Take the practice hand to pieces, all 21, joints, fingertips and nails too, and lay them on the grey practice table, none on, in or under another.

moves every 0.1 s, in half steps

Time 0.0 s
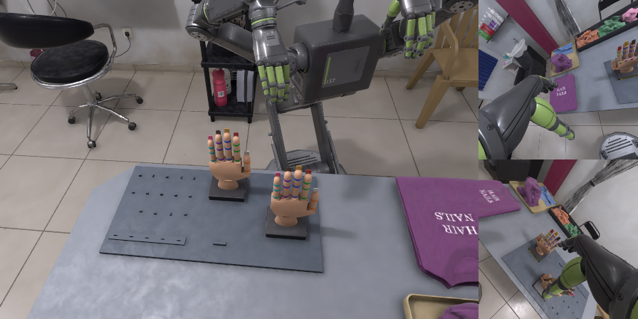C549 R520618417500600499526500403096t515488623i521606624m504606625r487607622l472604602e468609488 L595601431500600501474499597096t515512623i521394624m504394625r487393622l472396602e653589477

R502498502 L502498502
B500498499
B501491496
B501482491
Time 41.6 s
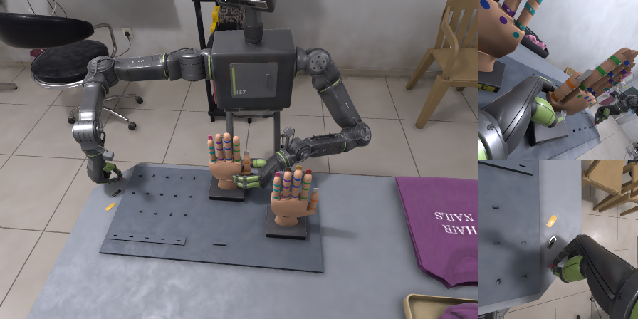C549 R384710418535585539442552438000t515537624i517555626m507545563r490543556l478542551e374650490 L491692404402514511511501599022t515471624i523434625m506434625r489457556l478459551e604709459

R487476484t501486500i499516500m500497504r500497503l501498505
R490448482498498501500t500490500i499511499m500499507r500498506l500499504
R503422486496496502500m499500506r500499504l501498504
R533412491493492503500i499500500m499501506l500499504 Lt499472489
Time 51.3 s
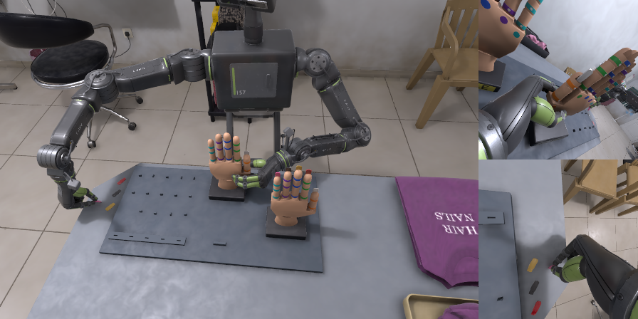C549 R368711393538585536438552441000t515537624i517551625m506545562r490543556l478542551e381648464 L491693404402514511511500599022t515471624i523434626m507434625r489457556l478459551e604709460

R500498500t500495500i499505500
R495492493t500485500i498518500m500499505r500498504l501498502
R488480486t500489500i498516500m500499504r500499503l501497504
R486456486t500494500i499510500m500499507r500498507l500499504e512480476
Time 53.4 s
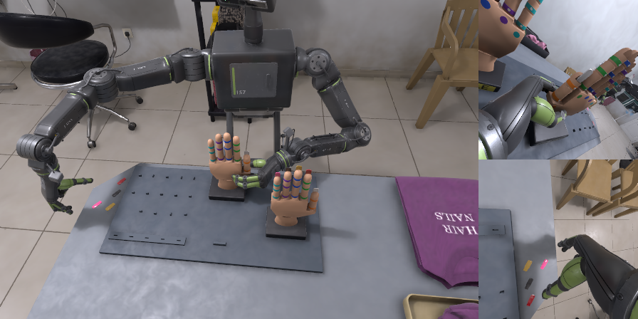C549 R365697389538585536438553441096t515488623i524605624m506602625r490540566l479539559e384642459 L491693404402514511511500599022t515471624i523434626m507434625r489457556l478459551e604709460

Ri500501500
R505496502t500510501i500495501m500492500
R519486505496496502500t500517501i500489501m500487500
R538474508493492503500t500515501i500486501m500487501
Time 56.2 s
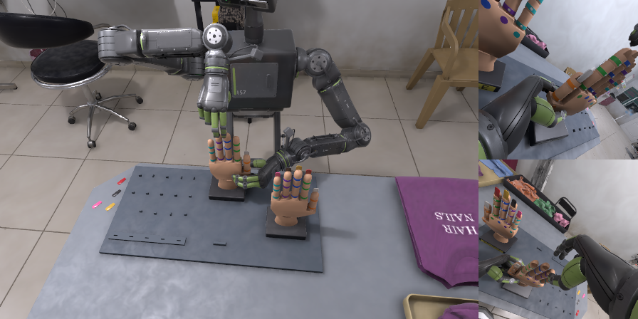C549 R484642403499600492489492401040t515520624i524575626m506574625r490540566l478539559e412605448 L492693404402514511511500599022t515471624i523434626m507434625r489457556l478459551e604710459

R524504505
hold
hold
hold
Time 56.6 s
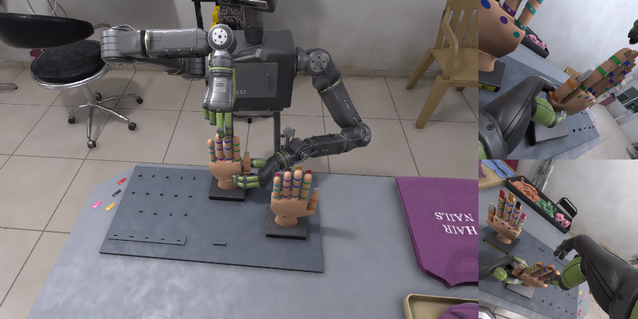C549 R486642404500600492489492401040t515520624i524575626m506574625r490540566l478539559e414604446 L492693404402514511511500599022t515471624i523434626m507434625r489457556l478459551e604710459

hold
R500522504t500505500i500493500m500494500
R502542504t500511500i500487500m500488500
R502542504t500511500i500487499m500488500
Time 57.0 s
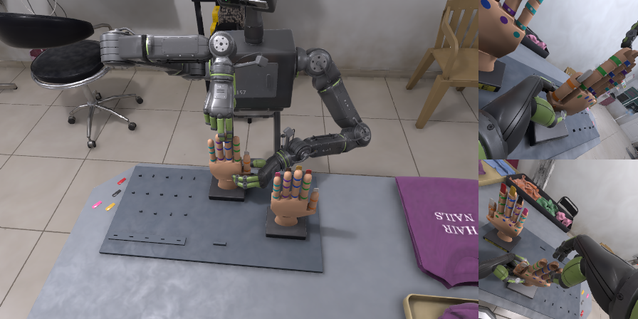C549 R486648404499600492489492401024t516527624i524565626m506566625r490540566l478539559e414606445 L492693404402514511511500599022t515471624i523434626m507434625r489457556l478459551e604710459

R502528504t499510500i500493499
R499516503t499502500i500495500m500495500
Rt500498500i500501500m500499500
Rt501509497i499496499m500494498r500500499l501501499
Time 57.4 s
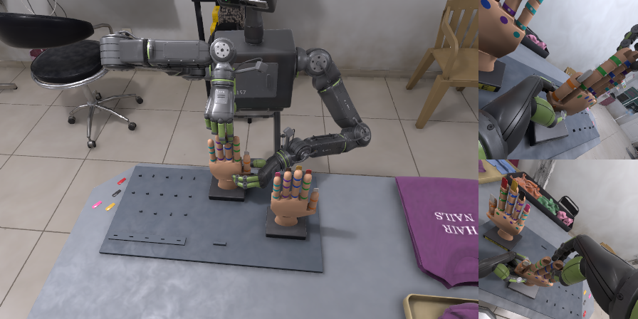C549 R486651404499600492489492401016t515530624i524560625m506561626r490540566l478539559e414607444 L492693404402514511511500599022t515471624i523434626m507434625r489457556l478459551e604710459

Rt502522492i498490496m499490495r500500497l501501497
Rt503530488i498486495m499486493
Rt503527488r500500497l500500497
Rt503527488i498488495m499484492r500500497
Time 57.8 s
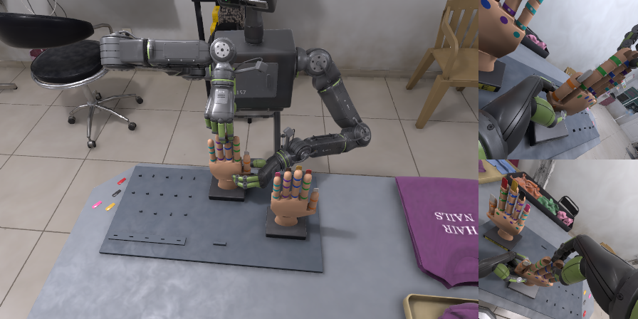C549 R486651404499600492489492401008t516535623i524556624m506561625r490540562l479539556e414607444 L492693404402514511511500599022t515471624i523434626m507434625r489457556l478459551e604710459

Rt502526489i497489496r500500497l500500498
Rt502524489i497491496r500500497l501501498
Rt501519492i498494498m500486494r500500497l501501498
Rt501520492m501487494l500501498
Rt501518493m501487495r499501498l500500498
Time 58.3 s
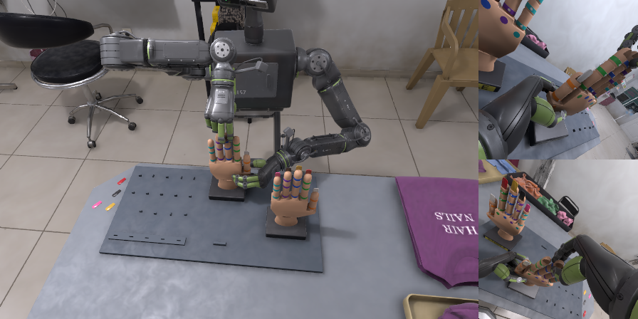C549 R486651404499600492489492401008t516535623i523556624m505561625r491540558l479541553e414607444 L492693404402514511511500599022t515471624i523434626m507434625r489457556l478459551e604710459

R499496503t501517494m501488495l500501498
R499492503t500516494i499494498m500489495
R501490502t499512496i499496499m500491496r500501499l500501499
R501486502t499509497i499498499m500492497
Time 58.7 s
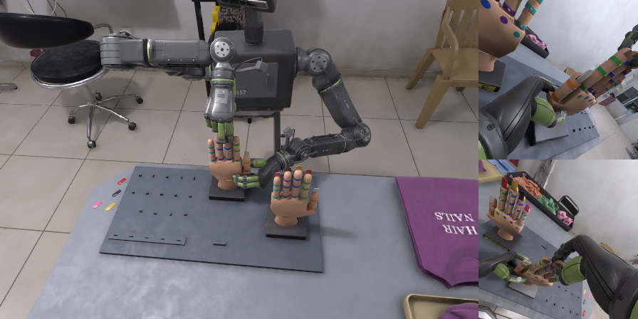C549 R486651404499600493489493401009t516534623i523556624m506561626r490541557l478542551e414607444 L492693404402514511511500599022t515471624i523434626m507434625r489457556l478459551e604710459

R501482502t499511497i499497499m500491496r500502499
R499482503t500512496m500489495
R499482503t500514495i499496498
R499482503
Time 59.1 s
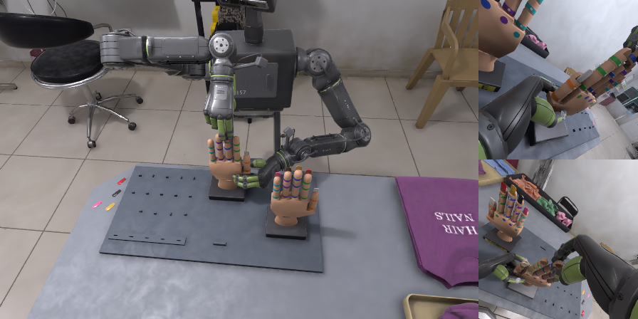C549 R486647404500600492489492401009t515534623i523556624m507561626r490543556l478542551e414606445 L492693404402514511511500599022t515471624i523434626m507434625r489457556l478459551e604710460

R501480502t499508497i500499499m499491496
R501476502t499510497i500498500
R501482502t500511496i499497499m499490495
Rt500513496m500489495
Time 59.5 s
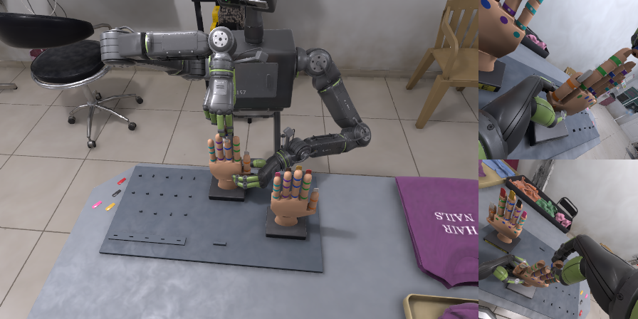C549 R486644404500600492489492401009t515534623i523556624m506561625r490543556l478542551e414605445 L492693404402514511511500599022t515471624i523434626m507434625r489457556l478459551e604710459

hold
hold
R492496486500502500500
R484494466503502501500e496504500
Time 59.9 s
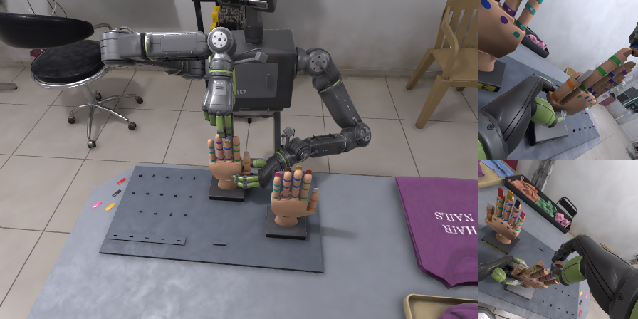C549 R485644402499600493488493401009t515534623i523556624m507561625r490543556l478542551e414605445 L492693404402514511511500599022t515471624i523434626m507434625r489457556l478459551e604710459

R474492442504502500500
R466492423504502498500
R459504411504504498500
R457514407502504499500t500515495i499496499m499488495
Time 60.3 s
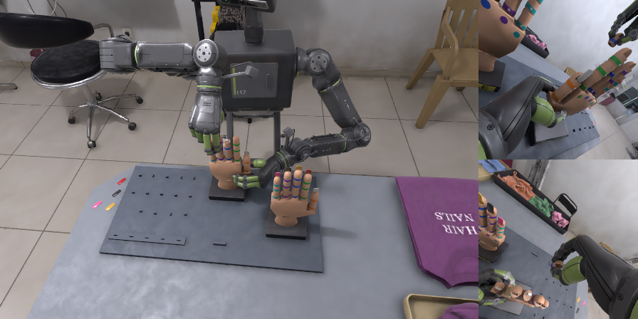C549 R477644384500600496486496401009t515534623i523556624m507561625r490543556l478542551e413609443 L492693404402514511511500599022t515471624i523434626m507434625r489457556l478459551e604710459

R459530411502504499500t501518494i499495499m499487494
R463542416500504500500t501520492i499494498m499486493
R466558423498504501500t501519493
R469568431496504502500t500517494i499495498m500488494
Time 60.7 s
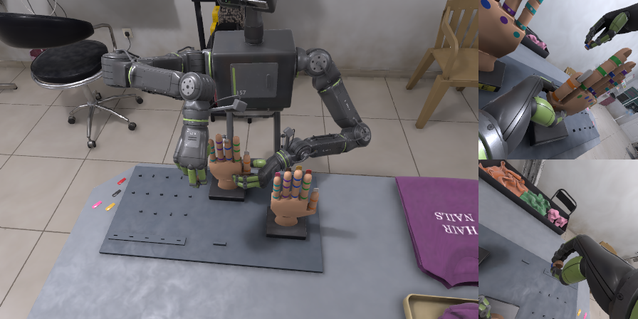C549 R469655367499600497483497401009t515535623i523556624m506561625r490543556l478542551e413617438 L492693404402514511511500599022t515471624i523434626m507434625r489457556l478459551e604710460

R471574434496504500500t500516494e501536480
R471576436496504500500t500516494i499496498
R471576436496504500500t500515495i499497499m499489495
R472576438496504500500t500514495
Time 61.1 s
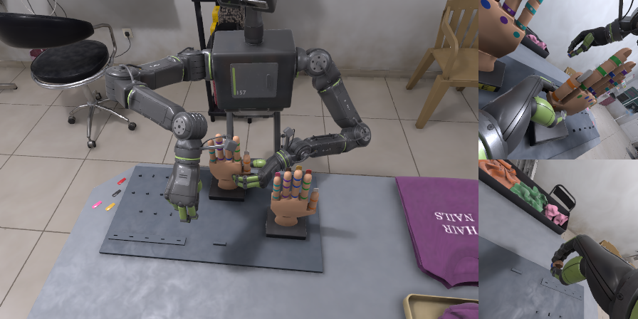C549 R462671352499600495480495402009t515534624i523556624m506561625r490543556l478542551e414625433 L492693404402514511511500599022t515471624i523434626m507434625r489457556l478459551e604710460

R474576437496504500500
R474578437496504500500i500497499
R475578439496504500500t500513495
R476580443m500488494
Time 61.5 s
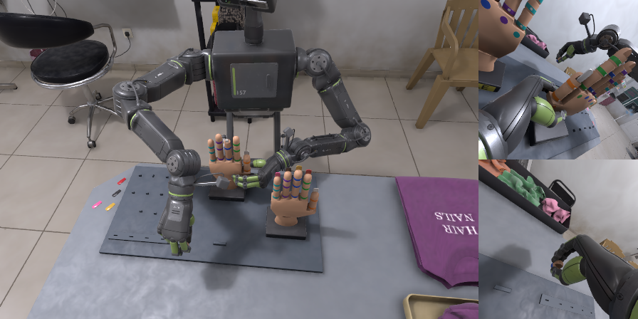C549 R456688338498600494477494403009t515534623i523556624m506561625r490543556l478542551e417635428 L492693404402514511511500599022t515471624i523434626m507434625r489457556l478459551e604710460

R481586454496502500500
R488592466t500516495i499496499m499487494
R495584483497502499500t500517494i499496498
R500568496m499487493
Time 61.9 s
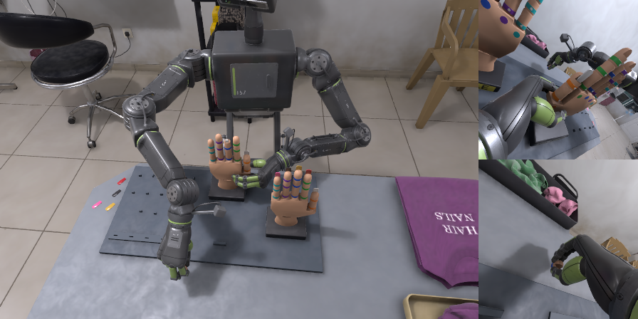C549 R453707332498600493476493403009t515534623i523556624m506561625r490543556l478542551e421646425 L492693404402514511511500599022t515471624i523434626m507434625r489457556l478459551e604710460

R501548502t500514495i499497499m500488494
R503530503t499510497i500499500m500490495
R503512503t499511496
R501502502 Li499518493m498515494
